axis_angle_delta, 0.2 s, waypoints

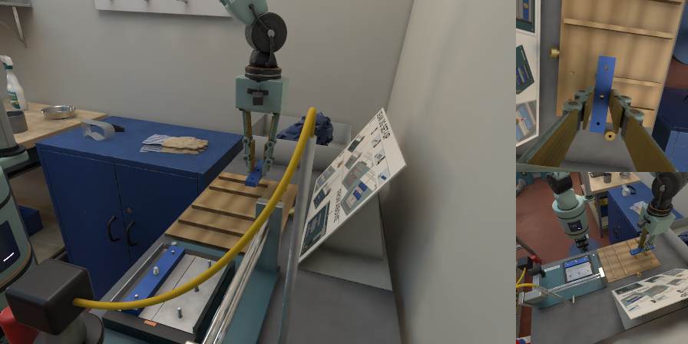R 704 368 88, 1 0 -100, -100 0 -1, 29. Camera 899 -373 439, -23 87 -44, 96 28 5

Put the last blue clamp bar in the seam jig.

position: -0.5 -3.0 2.9; rotation: -0.08 0.86 0.50 0.4; gripper: 0.0
